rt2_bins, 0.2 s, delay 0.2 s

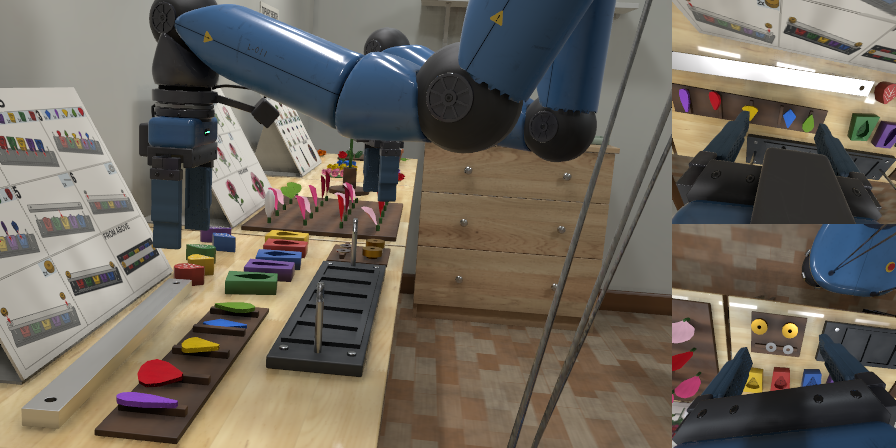R 333 -393 841, 0 0 -100, -31 95 0, 94. L 524 49 845, 0 0 -100, 0 -100 0, 94. Camera 264 846 1016, 11 -98 -19, -99 -12 5

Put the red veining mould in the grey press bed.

0 145 129 126 128 127 156 0 125 147 126 128 128 128 0
